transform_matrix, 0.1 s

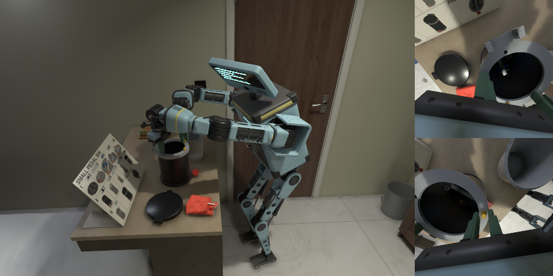R 489 -21 1110, 0 1 -100, -84 -54 0, 19. L 621 55 1114, 0 -1 -100, -77 -64 1, 0. Base. Camera 655 1130 1773, -22 -84 -50, -96 27 -5
right matrix: 0.537 -0.844 -0.001 0.489 -0.844 -0.537 0.006 -0.021 -0.005 -0.002 -1.000 1.110; gripper: 0.019
left matrix: 0.638 -0.770 -0.003 0.621 -0.770 -0.638 -0.005 0.055 0.002 0.005 -1.000 1.114; gripper: 0.000
base: 0.000 0.000 0.000

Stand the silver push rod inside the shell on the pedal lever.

right matrix: 0.537 -0.843 -0.003 0.489 -0.843 -0.537 0.006 -0.021 -0.006 0.000 -1.000 1.111; gripper: 0.025
left matrix: 0.638 -0.770 -0.003 0.621 -0.770 -0.638 -0.005 0.055 0.002 0.006 -1.000 1.113; gripper: 0.001
